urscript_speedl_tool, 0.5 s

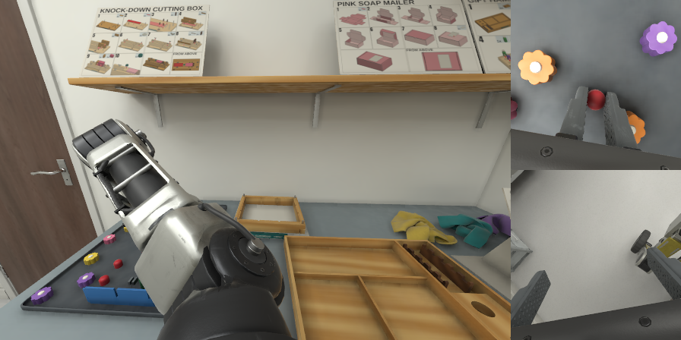R 279 194 -337, -26 88 -39, -84 0 55, 110. L -326 422 599, -11 93 36, 95 0 30, 19. Base. Head 80 18. Camera 446, 0 31 95, 100 0 0

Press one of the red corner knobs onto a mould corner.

speedl(in_tool([0.000, 0.000, 0.000, 0.00, 0.00, 0.00]), a=5) # right
rq_move(0) # right
speedl(in_tool([0.043, 0.004, -0.109, 0.00, 0.00, 0.00]), a=5) # left
rq_move(255) # left
set_base([0.000, 0.000, 0.000])
set_head([0.00, 0.00])
